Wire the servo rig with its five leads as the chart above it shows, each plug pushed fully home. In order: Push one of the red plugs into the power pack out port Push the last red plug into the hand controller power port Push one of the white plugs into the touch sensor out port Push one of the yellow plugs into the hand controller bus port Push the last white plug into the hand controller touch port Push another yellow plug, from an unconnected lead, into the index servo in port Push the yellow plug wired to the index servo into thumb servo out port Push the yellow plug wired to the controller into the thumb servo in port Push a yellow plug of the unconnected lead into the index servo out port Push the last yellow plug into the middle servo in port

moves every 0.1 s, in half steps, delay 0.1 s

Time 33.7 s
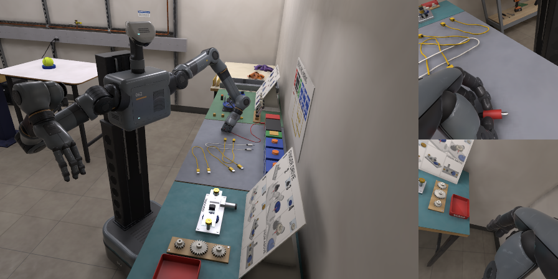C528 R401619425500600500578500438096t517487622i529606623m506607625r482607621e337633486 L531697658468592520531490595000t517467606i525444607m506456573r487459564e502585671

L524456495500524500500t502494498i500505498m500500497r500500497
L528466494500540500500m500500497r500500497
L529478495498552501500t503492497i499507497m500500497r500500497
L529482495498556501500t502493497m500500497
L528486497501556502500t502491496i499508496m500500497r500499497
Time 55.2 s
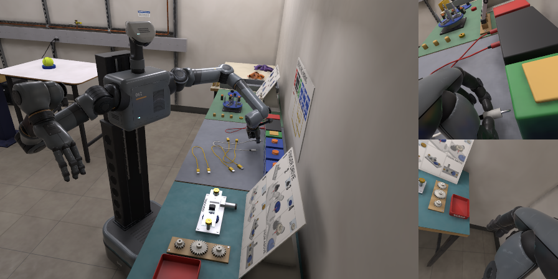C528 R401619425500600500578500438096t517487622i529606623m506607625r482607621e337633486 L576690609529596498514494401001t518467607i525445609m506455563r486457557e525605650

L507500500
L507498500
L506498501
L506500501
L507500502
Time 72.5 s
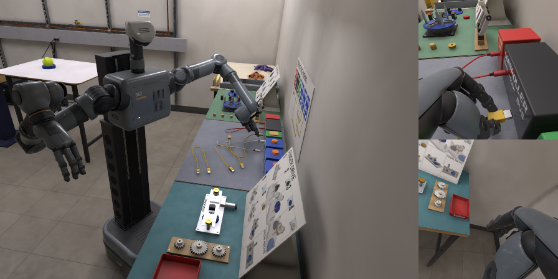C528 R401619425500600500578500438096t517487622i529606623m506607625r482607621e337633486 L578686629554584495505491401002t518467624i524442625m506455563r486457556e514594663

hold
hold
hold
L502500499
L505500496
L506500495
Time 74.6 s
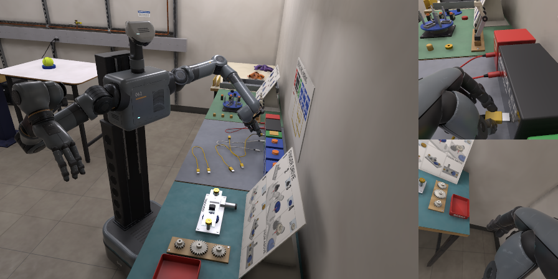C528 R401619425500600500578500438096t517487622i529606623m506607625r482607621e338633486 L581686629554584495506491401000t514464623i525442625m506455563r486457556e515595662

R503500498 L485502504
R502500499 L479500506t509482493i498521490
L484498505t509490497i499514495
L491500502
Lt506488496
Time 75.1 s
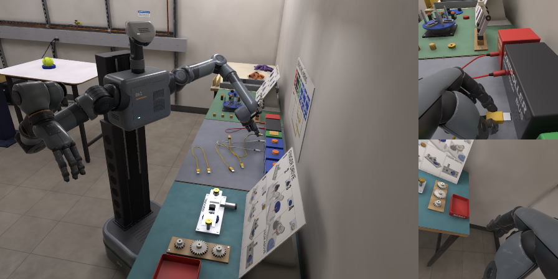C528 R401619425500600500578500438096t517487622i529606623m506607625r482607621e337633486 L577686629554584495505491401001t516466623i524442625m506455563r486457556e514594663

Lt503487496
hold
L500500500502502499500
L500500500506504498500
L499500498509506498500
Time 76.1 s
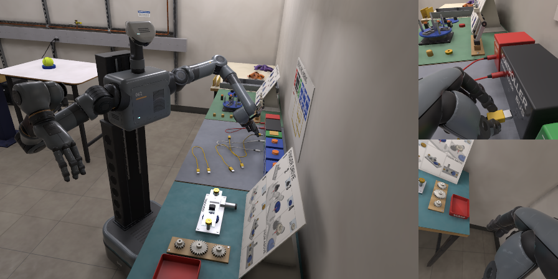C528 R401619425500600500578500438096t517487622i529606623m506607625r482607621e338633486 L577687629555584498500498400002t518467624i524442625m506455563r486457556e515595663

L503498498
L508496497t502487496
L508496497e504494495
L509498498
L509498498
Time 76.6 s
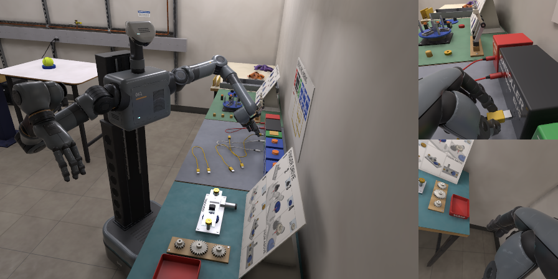C528 R401619425500600500578500438096t517487622i529606623m506607625r482607621e338633486 L578686628555583498500498400002t518467623i524442625m506455563r486457556e515595662

L507500500
L507500500
L507500500
L508500501t503486496i499515494
L510500500t504483494i499518492
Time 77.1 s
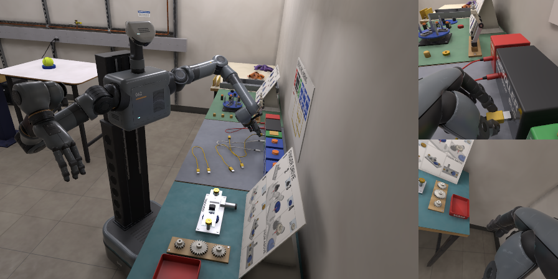C528 R401619425500600500578500438096t517487622i529606623m506607625r482607621e338633486 L580686628555584498500498400002t517467623i524442625m506455563r486457556e516595661

L510500500t505481493i499520490
Lt506478492i498523489
Lt507476491i498525488
Lt508473489i498527486
hold
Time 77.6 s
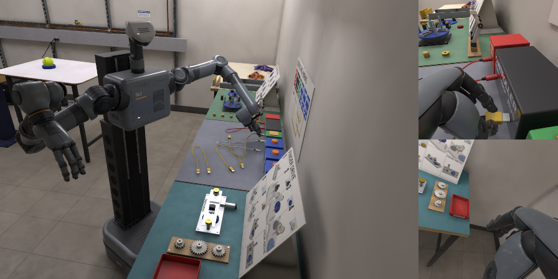C528 R401619425500600500578500438096t517487622i529606623m506607625r482607621e338633486 L581686629555584498500498400000t514465623i524442625m506455563r486457556e516595661

L504500499
L497500500t509474489
L487502500
L481502502t509477491i498525488
L480500503t508484495i498518492
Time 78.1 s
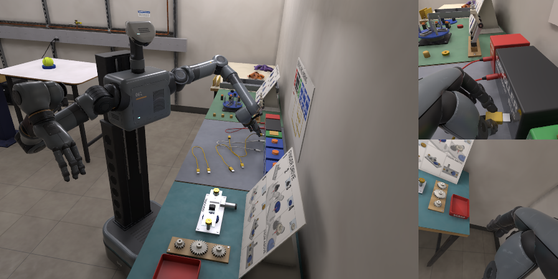C528 R401619425500600500578500438096t517487622i529606623m506607625r482607621e337633486 L580686628555583498500498400000t514465623i524442625m506455563r486457556e516595662

Lt508489497i499513495
L496500501
Lt505487496
hold
hold
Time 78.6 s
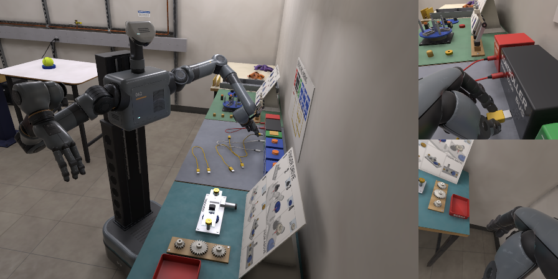C528 R401619425500600500578500438096t517487622i529606623m506607625r482607621e337633486 L577686629555583498500498400003t519467624i524442625m506455563r486457556e515594662

L504502502
L510504503
L511504502
L510500500
L509498498
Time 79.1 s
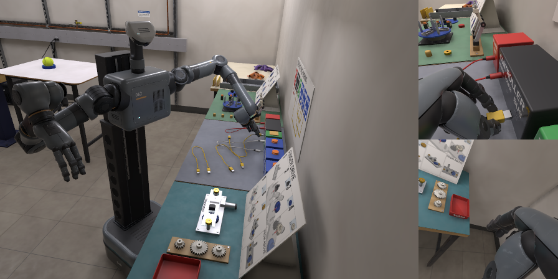C528 R401619425500600500578500438096t517487622i529606623m506607625r482607621e338633486 L579687629555583498500498400002t518467624i524442625m506455563r486457556e515595662

L507498500
L507500500
L506500498t502486496
L509498498t503485495i499515494
L510498497t503482494i499517493
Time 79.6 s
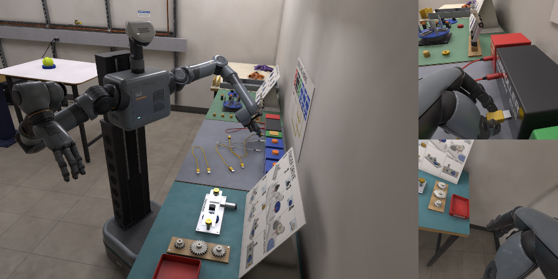C528 R401619425500600500578500438096t517487622i529606623m506607625r482607621e338633486 L580686629555584498500498400002t518467624i524442625m506455563r486457556e516595662

Lt504480493i498520491
Lt505477491i498522489
L509500496t506475490i498525488
R500500500 Lt507472489i498527486
hold
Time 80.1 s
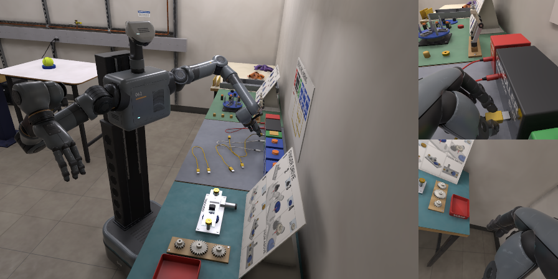C528 R401619425500600500578500438096t517487622i529606623m506607625r482607621e338633486 L581686629555584499501498400001t516466623i524442625m506455563r486457556e516595661

L506500495
L500500497
L493500498
L486500501500502500500t507476490i498524488
R500500500 L481498504t506483494i498517492
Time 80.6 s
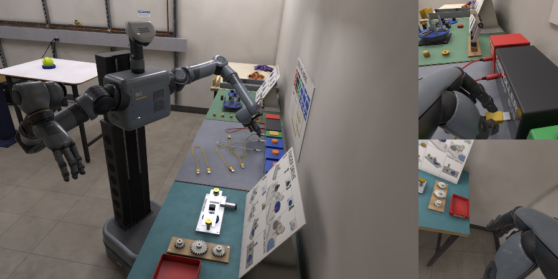C528 R401619425500600500578500438096t517487622i529606623m506607625r482607621e337633486 L580686628555583498500498400001t515466623i524443625m506455563r486457556e516595662

R500500500 L486500505t506488496i499513495
hold
hold
hold
L504498499
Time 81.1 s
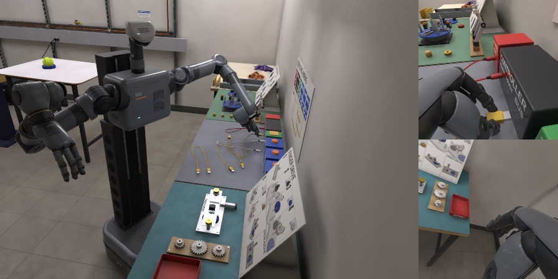C528 R401619425500600500578500438096t517487622i529606623m506607625r482607621e337633486 L578686629555583498499498400002t517467623i524442625m506455563r486457556e515594662

L507498500
L510500500
L510500500
L507500500
L506500498
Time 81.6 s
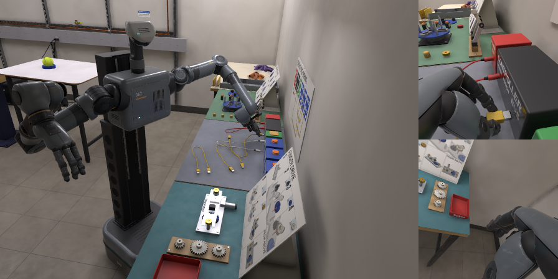C528 R401619425500600500578500438096t517487622i529606623m506607625r482607621e338633486 L580686629555583498499498400002t518467623i524442625m506455563r486457556e515595662

L506500498
L507500500
L509500498t503484495i499516494
L510502497t504481494i499518492
L512502499t504478492i498521490
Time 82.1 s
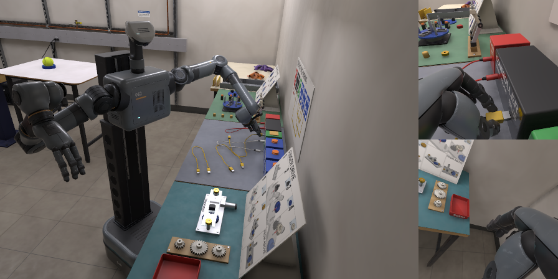C528 R401619425500600500578500438096t517487622i529606623m506607625r482607621e338633486 L581686629555584498500498400002t517467623i524442625m506455563r486457556e516595662

Lt506476491i498523489
L509500496t507473489i498525487
R503500500 Lt508472488i498526486
hold
R502500499 Lt508473489
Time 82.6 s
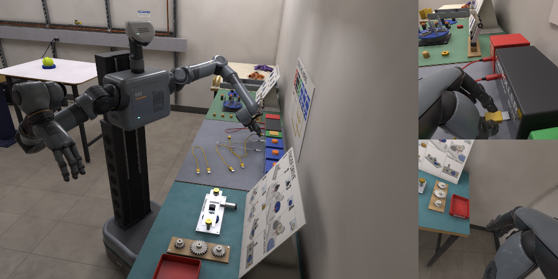C528 R401619425500600500578500438096t517487622i529606623m506607625r482607621e338633486 L581686629555584498500498400001t515466623i524443624m506455563r486457556e516595662

R502500499 L505502496
L496502498
L488502501
R503500500 L481500504t507475490i498524488
R500500500 L484498505t507482494i499517493
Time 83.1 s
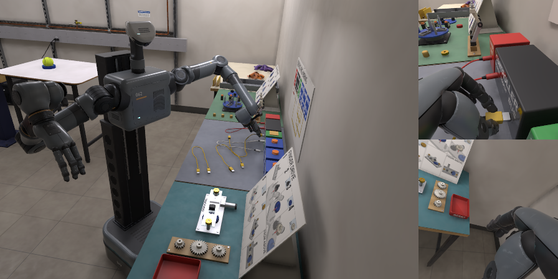C528 R401619425500600500578500438096t517487622i529606623m506607625r482607621e337633486 L580687629555583498499498400001t516466623i524443624m506455563r486457556e516595662

L492498503t506487496i499512495
L498500501
Lt505487496i499513495
hold
L500500500496500498500
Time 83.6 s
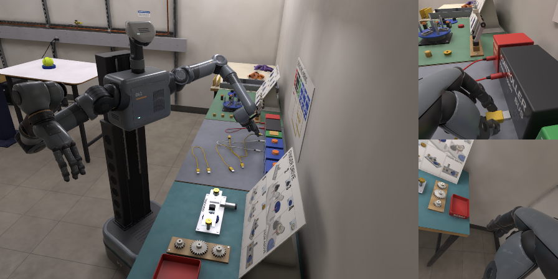C528 R401619425500600500578500438096t517487622i529606623m506607625r482607621e337633486 L578686629555583498499498400002t518467623i525442625m506455563r486457556e515594662

L500500497489500496500
L502500496489500496500
L506500498
L507498500
hold
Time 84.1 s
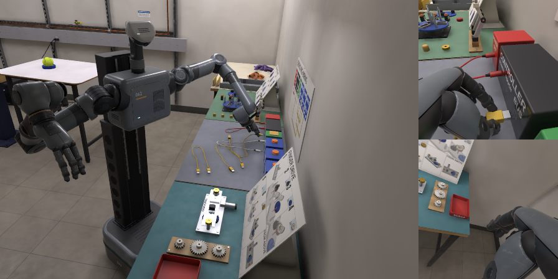C528 R401619425500600500578500438096t517487622i529606623m506607625r482607621e338633486 L579686629557582493499492400002t518467623i525442625m506455563r486457556e514593663

hold
L500500500
L502502499
L505502496
L508500497
L506500498t503487497
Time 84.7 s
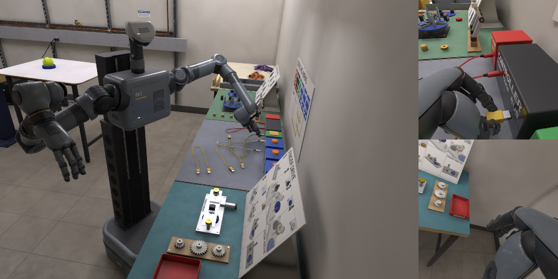C528 R401619425500600500578500438096t517487622i529606623m506607625r482607621e338633486 L580687628557582493499492400002t518467623i525442625m506455563r486457556e514594663

L506500501
L507498500
L507498500
L507498500
L507498500t503484494i498517493
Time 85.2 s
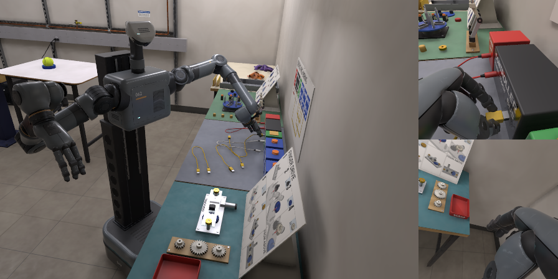C528 R401619425500600500578500438096t517487622i529606623m506607625r482607621e338633486 L581686628557582493500492400002t517467624i525442625m506455563r486457556e515594663

L504498499t504482493i499519492
Lt504479492i498522490
Lt505477491i498525488
Lt506475490i498527487
Lt506474489i498528486
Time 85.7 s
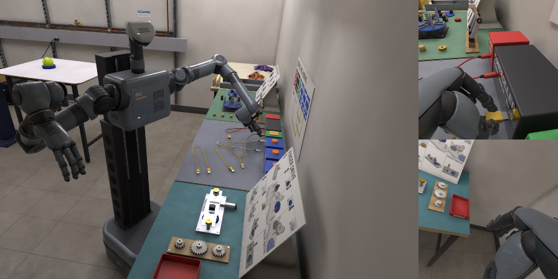C528 R401619425500600500578500438096t517487622i529606623m506607625r482607621e338633486 L582686628557582493500492400001t516466623i524442625m506455563r486457556e515594663

L503500498500498500500
L508500494500484500500
L513502490500470500500
L516502488500464500500
L519504488499464498500
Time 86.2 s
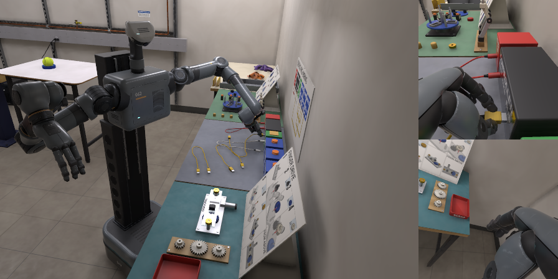C528 R401619425500600500578500438096t517487622i529606623m506607625r482607621e338633486 L583686628557582504518492402000t514464622i525442625m506455563r486457556e519599659

L518502491499472498500
L518502491500484500500t510477491
R503500500 L520504493
L520504493
R504500499
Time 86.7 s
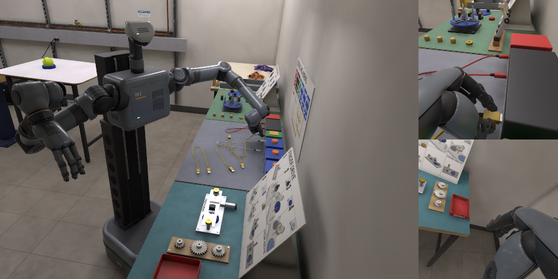C528 R400619425500600500578500438096t517487622i529606623m506607625r482607621e338633486 L584686627556582512532492406000t513462622i525441625m506455563r486457556e522602655

Lt512479491i498530484
L512502496
hold
Lt509484494i498523489
L502502499t503495498i499508497
L491502502t500501500i500499500
